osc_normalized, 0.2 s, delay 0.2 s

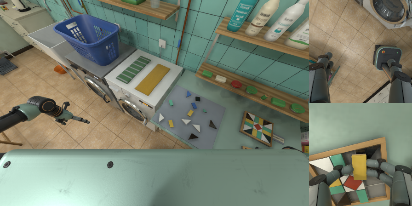R 142 -650 33, 0 0 -100, 87 -49 0, 25, tips 0 -23 129, 12 19 131, -12 19 131. L 345 511 157, 0 0 -100, 0 -100 0, 126, tips 0 75 145, 12 -74 147, -12 -74 147. Base. Camera 118 0 801, 50 0 -87, 0 -100 0

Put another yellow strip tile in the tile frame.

[-0.155, -0.188, -0.007, -0.004, -0.001, 0.078, 0.84, 0.000, 0.000, 0.000, 0.000, 0.000, 0.000, 0.000, 0.000, 0.000, 0.000, 0.000, 0.000, 0.000, 0.000, 0.000, -1.00, 0.000, 0.000, 0.000, 0.000, 0.000, 0.000, 0.000, 0.000, 0.000, 0.000, 0.000, 0.000]
